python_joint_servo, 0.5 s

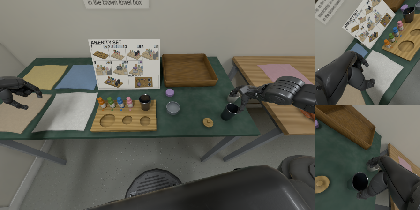R joints 65 102 -83 123 53 -46 56, 349 -476 127, 0 0 -100, 95 -30 0, 90, tips 15 -6 124, 24 99 125, 7 99 126, -10 40 66, -22 39 59. L joints 38 64 -12 95 83 -83 -20, 466 408 224, 0 0 -100, -82 57 0, 27, tips 15 -18 124, 16 -76 125, 6 -43 74, -10 -40 66, -21 -39 60. Torso joints 330. Base. Head -12 52. Camera 72 -16 594, 59 -13 -80, -21 -98 0
right.servo_j([1.141, 1.787, -1.440, 2.146, 0.931, -0.811, 0.979])
right.gripper.move(0.090)
right.move_thumb(0.015, -0.006, 0.124)
right.move_index(0.024, 0.099, 0.125)
right.move_middle(0.007, 0.099, 0.126)
right.move_ring(-0.010, 0.040, 0.066)
right.move_little(-0.022, 0.039, 0.059)
left.servo_j([0.658, 1.115, -0.209, 1.667, 1.451, -1.450, -0.356])
left.gripper.move(0.027)
left.move_thumb(0.015, -0.018, 0.124)
left.move_index(0.016, -0.076, 0.125)
left.move_middle(0.006, -0.043, 0.074)
left.move_ring(-0.010, -0.040, 0.066)
left.move_little(-0.021, -0.039, 0.060)
torso.move(0.330)
base.move(0.000, 0.000, 0.000)
head.move(-0.209, 0.909)

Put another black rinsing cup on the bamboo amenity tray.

right.servo_j([1.103, 1.759, -1.507, 2.120, 0.817, -0.743, 1.065])
right.move_thumb(0.015, -0.005, 0.125)
right.move_little(-0.021, 0.039, 0.059)
